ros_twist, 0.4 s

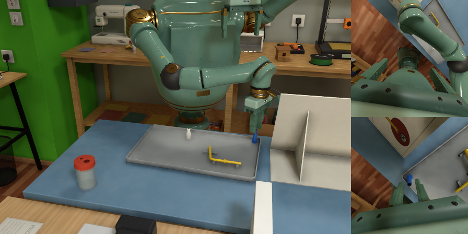R 463 84 887, 0 0 -100, 53 -85 0, 30. L 343 59 1194, 0 0 -100, 0 -100 0, 110. Base. Camera 1391 -465 1421, -87 24 -43, 27 96 -1

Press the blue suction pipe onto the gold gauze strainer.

right_twist: {linear: {x: 0.001, y: 0.000, z: -0.057}, angular: {x: 0.00, y: 0.00, z: 0.00}}
right_gripper: {position: 0.030}
left_twist: {linear: {x: 0.000, y: 0.000, z: 0.000}, angular: {x: 0.00, y: 0.00, z: 0.00}}
left_gripper: {position: 0.110}
cmd_vel: {linear: {x: 0.000, y: 0.000}, angular: {z: 0.000}}
